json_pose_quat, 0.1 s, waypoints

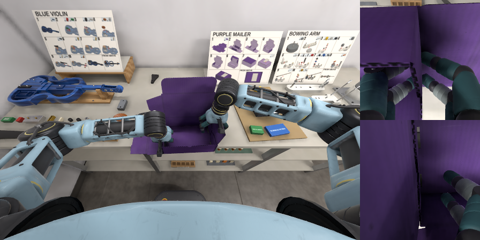R 418 -146 59, 3 1 -100, 0 100 1, 62, tips 18 -39 131, 19 39 131, -19 39 131, -19 -39 131. L 383 77 20, 28 0 -96, -1 100 0, 0, tips 18 6 127, 19 -6 127, -19 -5 128, -19 8 129. Base. Head 0 55. Camera 123 0 540, 57 0 -82, 0 -100 0
{"right": {"position": [0.418, -0.146, 0.059], "rotation": [0.014, -0.002, 1.000, 0.004], "gripper": 0.062, "thumb": [0.018, -0.039, 0.131], "index": [0.019, 0.039, 0.131], "middle": [-0.019, 0.039, 0.131], "ring": [-0.019, -0.039, 0.131]}, "left": {"position": [0.383, 0.077, 0.020], "rotation": [0.141, -0.003, 0.990, 0.001], "gripper": 0.000, "thumb": [0.018, 0.006, 0.127], "index": [0.019, -0.006, 0.127], "middle": [-0.019, -0.005, 0.128], "ring": [-0.019, 0.008, 0.129]}, "base": [0.000, 0.000, 0.000], "head": [0.001, 0.959]}

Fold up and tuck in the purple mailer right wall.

{"right": {"position": [0.420, -0.139, 0.074], "rotation": [0.009, -0.002, 1.000, 0.004], "gripper": 0.061, "thumb": [0.018, -0.038, 0.131], "index": [0.019, 0.038, 0.131], "middle": [-0.019, 0.038, 0.131], "ring": [-0.019, -0.038, 0.131]}, "left": {"position": [0.385, 0.077, 0.014], "rotation": [0.143, -0.003, 0.990, -0.001], "thumb": [0.018, -0.009, 0.120], "index": [0.019, 0.018, 0.112], "middle": [-0.019, 0.020, 0.111], "ring": [-0.019, -0.019, 0.112]}, "head": [0.008, 0.954]}
